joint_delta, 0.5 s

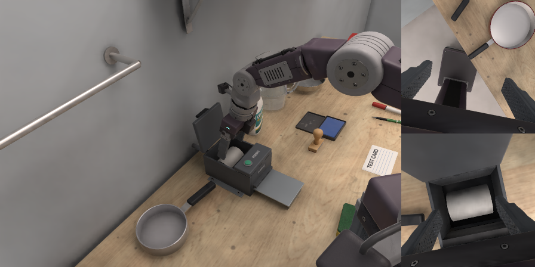R joints 48 69 52 1 43 -4, 454 -621 111, 19 -19 -96, -71 -71 0, 84. L joints -31 25 61 0 94 31, 407 -19 420, 0 0 -100, 0 -100 0, 110. Torso joints 823. Camera 547 61 740, -1 -77 -64, -99 10 -11

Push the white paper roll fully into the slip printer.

R503412575500524497512
